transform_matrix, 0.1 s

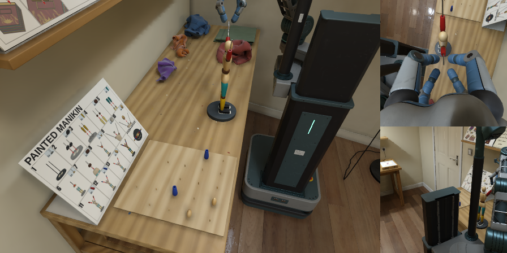R -156 434 409, -41 -8 -91, 49 82 -29, 33, tips 0 -26 157, 27 0 157, 0 26 158, -26 0 157. Base. Camera -1165 309 758, 70 20 -68, 27 -96 0
matrix: -0.771 0.486 -0.413 -0.156 0.561 0.824 -0.079 0.434 0.302 -0.292 -0.907 0.409; gripper: 0.033; thumb: 0.000 -0.026 0.157; index: 0.027 0.000 0.157; middle: 0.000 0.026 0.158; ring: -0.026 0.000 0.157
base: 0.000 0.000 0.000

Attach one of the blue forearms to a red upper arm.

matrix: -0.778 0.488 -0.395 -0.151 0.559 0.826 -0.080 0.434 0.287 -0.283 -0.915 0.419; index: 0.026 0.000 0.157; middle: 0.000 0.026 0.157
